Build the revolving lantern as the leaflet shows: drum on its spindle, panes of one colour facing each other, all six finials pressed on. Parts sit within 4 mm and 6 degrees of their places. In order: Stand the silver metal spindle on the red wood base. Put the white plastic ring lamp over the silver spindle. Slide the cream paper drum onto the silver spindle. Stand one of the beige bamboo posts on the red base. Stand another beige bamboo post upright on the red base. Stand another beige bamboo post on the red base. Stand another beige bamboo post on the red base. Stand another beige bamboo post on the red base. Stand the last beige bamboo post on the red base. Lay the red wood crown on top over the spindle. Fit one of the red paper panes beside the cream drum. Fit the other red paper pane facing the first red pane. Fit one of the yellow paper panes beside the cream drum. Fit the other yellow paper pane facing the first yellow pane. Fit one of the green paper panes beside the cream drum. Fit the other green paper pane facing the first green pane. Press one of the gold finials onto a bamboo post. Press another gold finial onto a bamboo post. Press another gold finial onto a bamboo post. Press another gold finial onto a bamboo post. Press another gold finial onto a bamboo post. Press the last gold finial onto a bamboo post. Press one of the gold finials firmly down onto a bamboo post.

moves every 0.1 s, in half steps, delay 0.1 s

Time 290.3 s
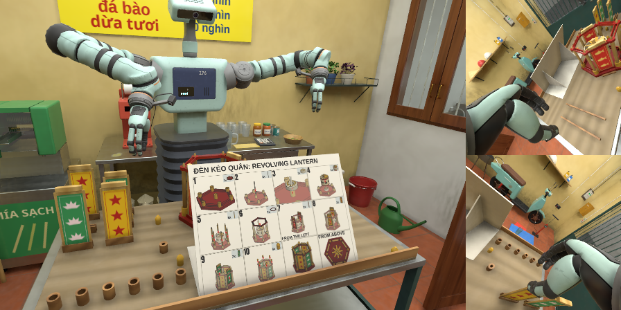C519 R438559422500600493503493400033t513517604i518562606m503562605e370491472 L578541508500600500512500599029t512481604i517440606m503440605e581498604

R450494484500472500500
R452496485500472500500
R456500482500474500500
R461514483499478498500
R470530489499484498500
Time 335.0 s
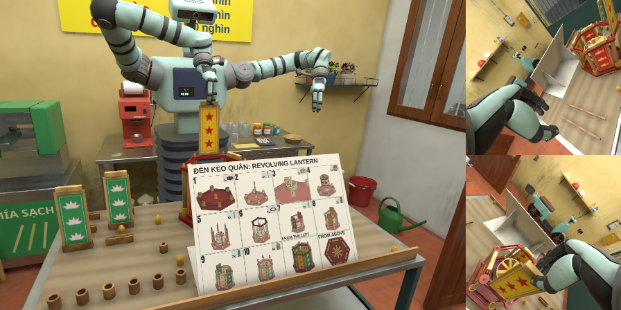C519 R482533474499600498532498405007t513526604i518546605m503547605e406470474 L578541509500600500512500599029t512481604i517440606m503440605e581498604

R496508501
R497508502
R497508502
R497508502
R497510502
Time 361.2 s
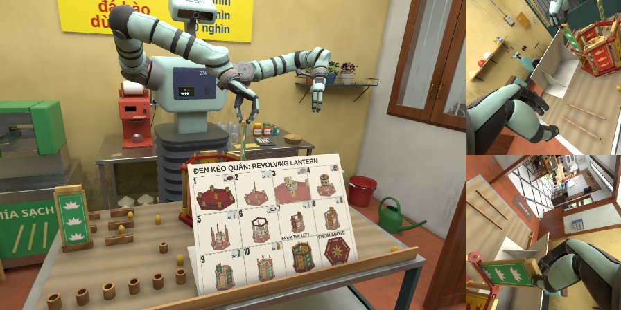C519 R510543451496591460599496483007t512528604i517547605m503547606e419477472 L578541509500600500512500599029t512481604i517440606m503440605e581498604

R496508501
R496508501
R497508502
R498508501
R497508500
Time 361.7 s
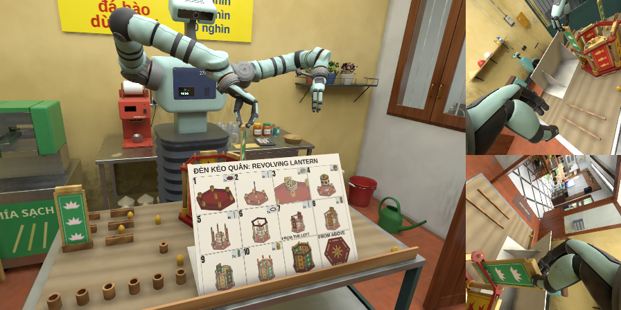C519 R510546450496591459599497483007t513528604i517547605m503547606e420479471 L578541509500600500512500599029t512481604i517440606m503440605e581498604

R496508501
R497508502
R497506502
R497506502
R497508502
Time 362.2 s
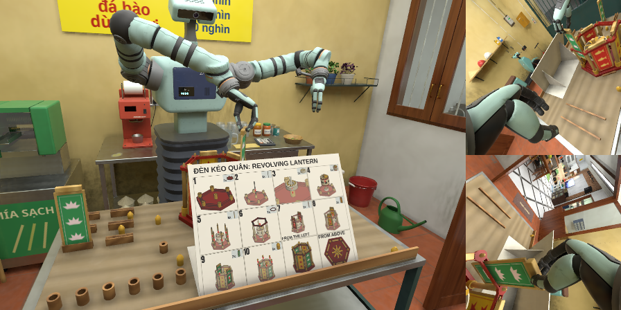C519 R510549450496591459599496483007t513528604i517547605m503547606e420481471 L578541508500600500512500599029t512481604i517440606m503440605e581498604

R497508502
R497508502
R497510502
R497510502
R497508502
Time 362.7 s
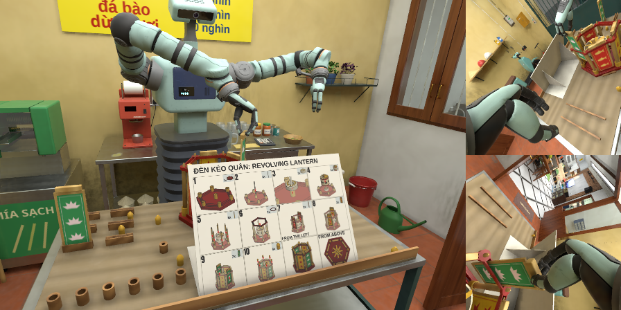C519 R510552451496591460599497483007t513528604i517547605m503547606e421483470 L578541509500600500512500599029t512481604i517440606m503440605e581498604

R497508502
R496510501
R496510501
R496508501t500512497m500495497
R496508501
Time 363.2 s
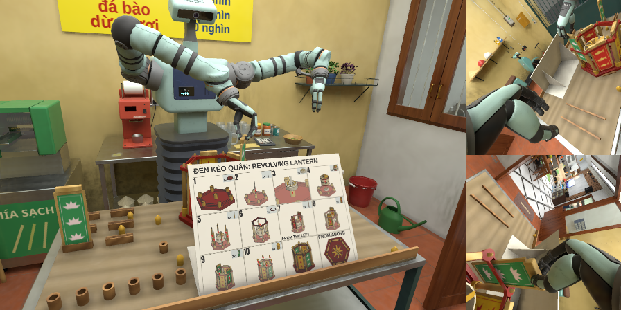C519 R510556450496591459599496483007t513527605i517547605m503547606e421484469 L578541509500600500512500599029t512481604i517440606m503440605e581498604

R497508502
R497508502
R496508501
R497508502
R497508502
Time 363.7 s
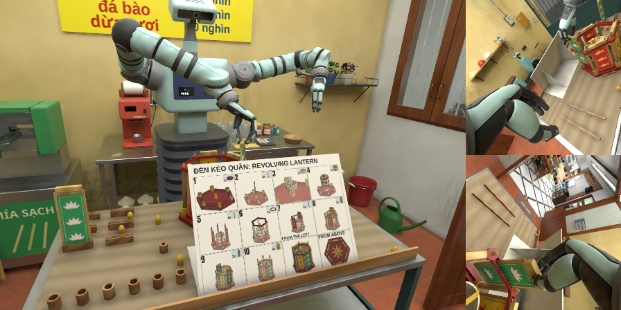C519 R510559451496591459599496483007t512527605i517547605m503547605e422486469 L578541509500600500512500599029t512481604i517440606m503440605e581498604

R496508501
R496508501
R496508501
R497508500
R497508500
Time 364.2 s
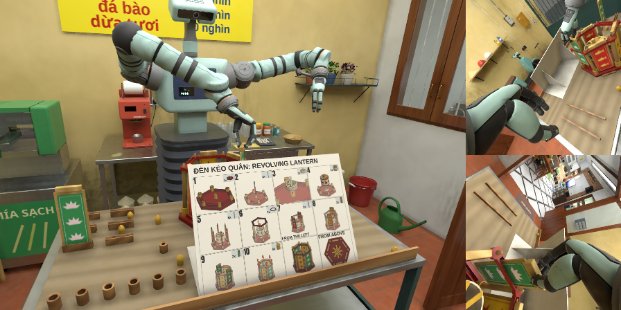C519 R510562450496591459599497483007t512527605i517547605m503547605e422489468 L578541508500600500512500599029t512481604i517440606m503440605e581498604

R497508502
R495508503
R497508502
R496506501
R496506501
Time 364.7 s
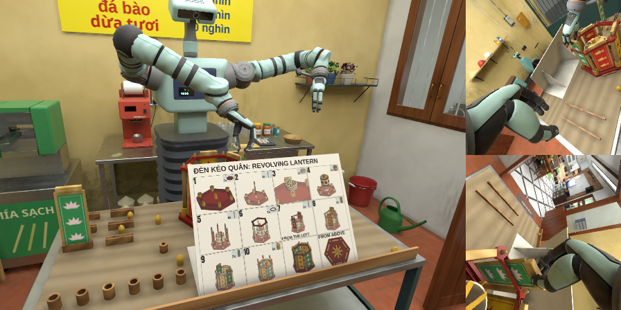C519 R510565450496591459599497483007t512527605i517547605m503547605e423491468 L578541509500600500512500599029t512481604i517440606m503440605e581498604

R497508502
R497508502
R496508501
R496508501
R497508502
